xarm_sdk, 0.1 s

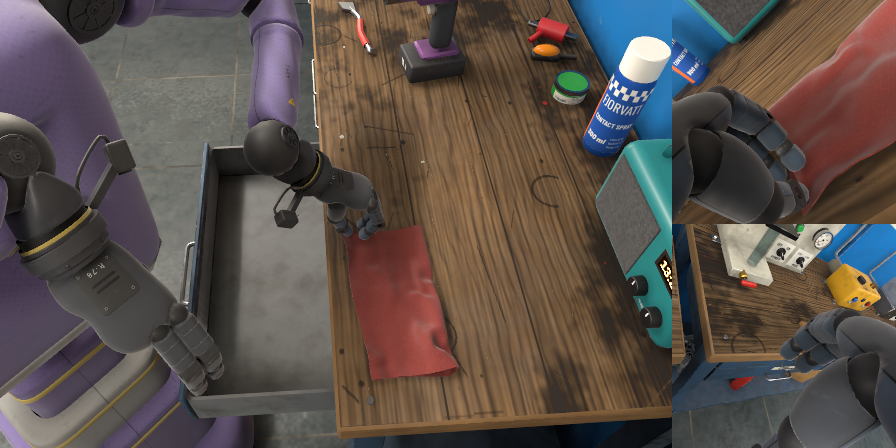R 406 80 1109, 0 0 -100, 100 0 0, 83, tips 17 -11 104, 26 92 107, 7 92 107. L 353 412 881, 5 5 -100, -67 -74 -7, 8, tips 17 -29 105, 26 -52 107, 7 -52 107. Camera 667 19 1585, -39 44 -81, 75 66 -1
right.set_servo_cartesian([405.6, 80.2, 1108.9, -179.9, 0.1, 90.0])
right.set_gripper_position(850)
right.move_thumb(16.7, -10.8, 104.2)
right.move_index(26.3, 91.7, 106.6)
right.move_middle(7.2, 91.7, 106.6)
left.set_servo_cartesian([352.5, 412.1, 880.7, -176.1, -0.3, -42.3])
left.set_gripper_position(79)
left.move_thumb(16.6, -28.6, 105.5)
left.move_index(26.3, -51.8, 106.7)
left.move_middle(7.2, -51.8, 106.7)

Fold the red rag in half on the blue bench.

right.set_servo_cartesian([405.8, 80.0, 1108.9, -179.9, 0.1, 90.0])
left.set_servo_cartesian([350.5, 410.2, 874.1, -176.2, -0.2, -42.3])
left.set_gripper_position(83)
left.move_thumb(16.6, -28.3, 105.6)
left.move_index(26.3, -52.0, 106.2)
left.move_middle(7.2, -52.0, 106.2)
